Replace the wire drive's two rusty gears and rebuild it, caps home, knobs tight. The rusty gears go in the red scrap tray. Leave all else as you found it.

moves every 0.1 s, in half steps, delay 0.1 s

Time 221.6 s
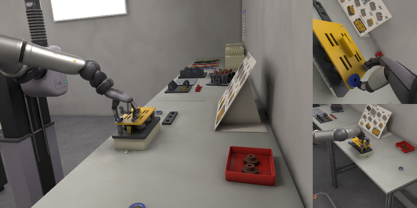C514 R466561464499600501600501496040t505514604i520567605m505567605r492534555e377492439

R504498537t511493501
R518498531t512499501
R527498521t511504501
R530500509t506507501
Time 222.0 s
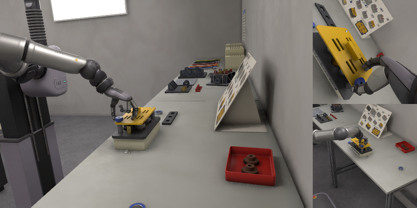C514 R467561469499600501600501496050t516505605i520567605m505567605r492534555e381491441

R528500495t502508500
R522498486t499507500
R513498477t497506500
R505498472t495504500
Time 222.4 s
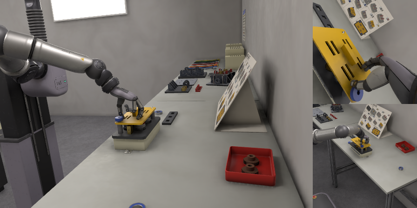C514 R472561468500600501600501495041t521513605i520567605m505567605r492534555e384490442

R493500471t493502500
R482500473t491498500
R472502484t491495500
R467502495t492491500
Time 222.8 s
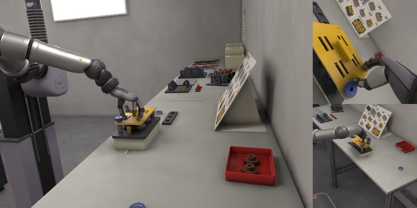C514 R470561463500600501600500495032t513522604i520567605m505567605r492534555e381491440

R466502511t495489500
R468500522t499488500
R462498528t502489501
R458498527500496500500t506491501
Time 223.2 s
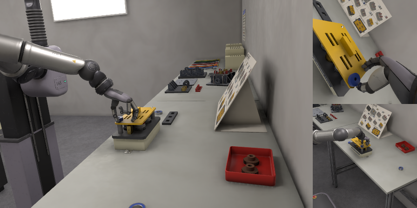C514 R465561464500600501600500495043t505511603i520567605m505567605r492534555e376492439

R464496521500470500500t507495501e464506493
R479498510500442500500t504502500
R493498503500420500500t502505500
R502498501500410500500
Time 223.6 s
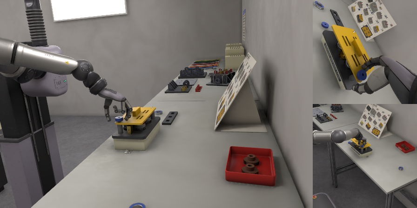C514 R460561467499600501598501521045t512509604i520567605m505567605r492534555e372494438

R503498502501406498500
R502498501500400500500
R500498500501388498500
R501496503501376498500
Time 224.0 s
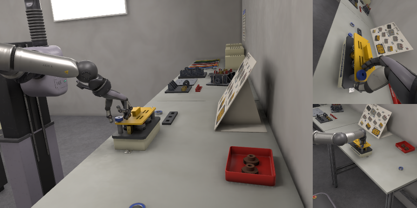C514 R461561467498600500572502569042t512512604i520567605m505567605r492534555e375499437

R501496506501368498500
R503496507504382498500
R501498506504420498500
R499498504
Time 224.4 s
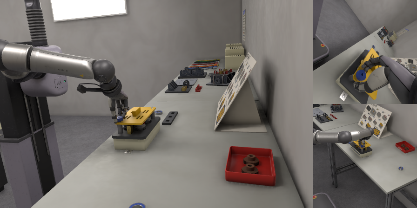C514 R461561467499600500519501598042t512512604i520567605m505567605r492534555e386500439

hold
hold
hold
hold
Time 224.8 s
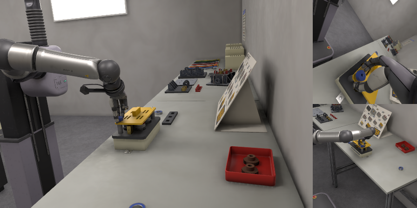C514 R461561468499600500508500600042t512512604i520567605m505567605r492534555e390501440

hold
Rt500505500i500495500m500495500
hold
Ri500495500m500495500
Rt500504500i500495500m500495500
Rt500504500i500496500m500495500
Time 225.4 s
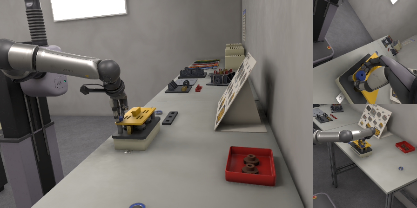C514 R461561468499600500508500600032t513516604i520561605m505561605r492534555e390501440

Rt500504500i500496500m500495500
Rt500504500i500496500m500495500
Rt500499500i500496500m500495500
Ri500496500m500499500
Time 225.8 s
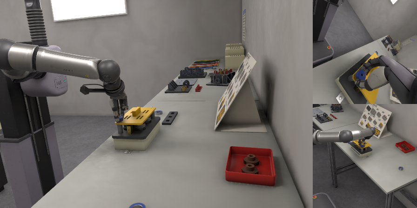C514 R461561468499600500508500600024t513520605i520556605m505556606r492534555e390501440

Ri500495500m500500499
R499500502499510502500t500505499i500499499m500496498
R500500500499536502500t501517496i499494498m500491497r500500498e469504489
R500498500498564499500t502524493i499490496m499488495
